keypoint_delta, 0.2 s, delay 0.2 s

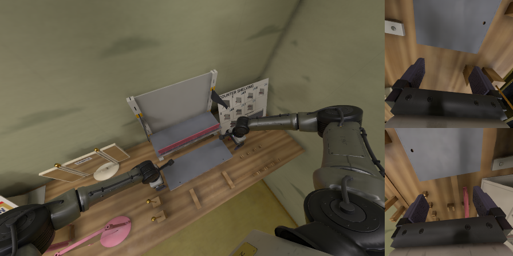R 252 730 359, -6 100 -3, -45 0 89, 94. L -179 731 135, 6 100 3, 45 0 -89, 94. Head -35 58. Camera 838, 0 85 53, 100 0 0

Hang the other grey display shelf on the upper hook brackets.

R500510500 L500510501 E501500
